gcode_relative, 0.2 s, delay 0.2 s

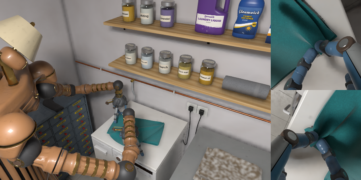R 561 128 898, 0 0 -100, 86 51 -1, 1, tips 0 -7 177, 116 0 177, 1 13 178, -124 0 174. L 536 489 906, 0 0 -100, -86 50 0, 1, tips 0 11 176, 116 0 177, 0 -10 176, -116 0 177. Camera 445 -861 2014, 14 83 -55, 98 -19 -3

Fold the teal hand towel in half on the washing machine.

T1 G91 G1 X0.0 Y0.0 Z0.0 A0.0 B0.0 C0.0 S0.0
T2 G91 G1 X0.0 Y0.0 Z0.0 A0.0 B0.0 C0.0 S0.0
